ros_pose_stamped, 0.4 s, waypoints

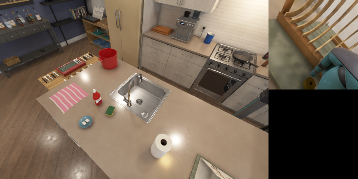R 968 4 949, 5 2 -100, 94 34 6, 15, tips 15 24 122, 15 71 123, 6 36 87, -9 31 78, -18 32 70. Base. Camera 1402 -955 1932, -52 -38 -76, -61 79 2
pose: {position: {x: 0.9685, y: 0.0045, z: 0.9488}, orientation: {x: 0.573, y: 0.819, z: 0.023, w: 0.017}}
gripper: {position: 0.0151}
thumb: {thumb_x: 0.0151, thumb_y: 0.0238, thumb_z: 0.1220}
index: {index_x: 0.0149, index_y: 0.0715, index_z: 0.1232}
middle: {middle_x: 0.0064, middle_y: 0.0363, middle_z: 0.0872}
ring: {ring_x: -0.0089, ring_y: 0.0314, ring_z: 0.0785}
little: {little_x: -0.0181, little_y: 0.0320, little_z: 0.0701}
base: {forward: 0.0000, left: 0.0000, turn_left: 0.000}

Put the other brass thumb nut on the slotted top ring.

pose: {position: {x: 0.9679, y: 0.0049, z: 0.9457}, orientation: {x: 0.573, y: 0.819, z: 0.023, w: 0.017}}
gripper: {position: 0.0106}
thumb: {thumb_x: 0.0147, thumb_y: 0.0281, thumb_z: 0.1218}
index: {index_x: 0.0149, index_y: 0.0645, index_z: 0.1222}
middle: {middle_x: 0.0063, middle_y: 0.0365, middle_z: 0.0876}
ring: {ring_x: -0.0089, ring_y: 0.0313, ring_z: 0.0779}
little: {little_x: -0.0178, little_y: 0.0322, little_z: 0.0712}
base: {forward: 0.0000, left: 0.0002, turn_left: 0.000}
